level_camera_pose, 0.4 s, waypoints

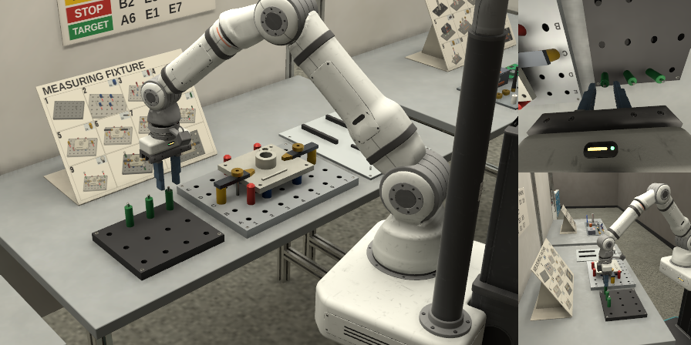R -214 856 1519, 0 100 -1, -75 0 -66, 32. Camera 949, 0 48 88, 100 0 0
R447714630500600499425500434032

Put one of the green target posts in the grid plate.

R446723630500600499425500434032
